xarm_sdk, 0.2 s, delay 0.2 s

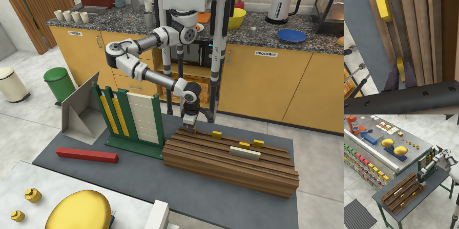R 590 137 42, 0 0 -100, 100 0 0, 13. Base. Camera 1222 302 803, -65 -27 -71, -32 95 -6
arm.set_servo_cartesian([590.2, 136.6, 41.6, -180.0, -0.1, 90.0])
arm.set_gripper_position(103)
base.move(0.0, 0.0, 0.0)

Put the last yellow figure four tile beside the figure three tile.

arm.set_servo_cartesian([590.0, 135.7, 44.1, -180.0, -0.1, 90.0])
arm.set_gripper_position(0)
